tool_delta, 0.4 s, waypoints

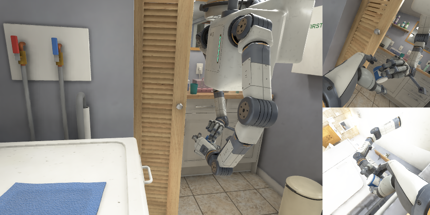R 254 389 866, -56 56 -61, -8 -78 -62, 33, tips 15 21 124, 24 69 125, 6 69 125, -10 43 56, -22 41 51. L 236 389 849, 43 25 87, 82 31 -49, 90, tips 15 6 125, 24 -99 126, 6 -99 125, -10 -40 66, -21 -39 59. Camera 1256, 1 26 96, 100 -4 0

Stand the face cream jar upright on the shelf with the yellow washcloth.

R452470439497503484486t504532490i497485496m499486495r500500500l501499501 L502445364520486483501t500500500i500500500m500500500r500499500l500500500
